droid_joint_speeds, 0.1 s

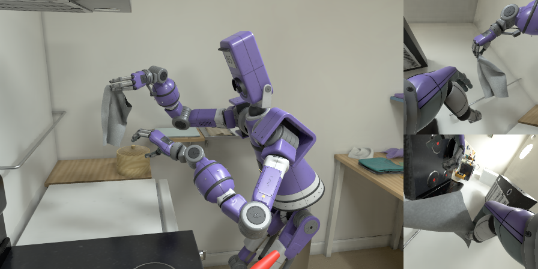R joints 99 35 -28 98 69 -59 -73, 635 -125 510, 98 7 -17, -6 99 9, 0, tips 15 40 125, 17 52 126, 5 47 125, -12 47 122. L joints 61 42 -37 129 9 -34 53, 537 34 318, 69 -55 -47, -43 20 -88, 60, tips 15 -9 124, 21 -84 125, 4 -84 125, -13 -85 122. Torso joints 449. Base. Camera 586 1221 724, -21 -93 -29, -98 22 2

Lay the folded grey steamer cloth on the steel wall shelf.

[0.02, -0.02, -0.05, 0.07, -0.17, -0.01, 0.16, 1.00, 0.000, 0.000, 0.000, 0.000, 0.000, 0.000, 0.000, 0.000, 0.000, 0.000, 0.000, 0.000, -0.02, -0.23, 0.17, -0.03, 0.14, -0.19, 0.28, 0.39, -0.003, -0.011, 0.000, 0.000, 0.000, 0.000, 0.000, 0.012, 0.000, 0.000, 0.012, 0.000, 0.000, 0.000, 0.000, 0.00]
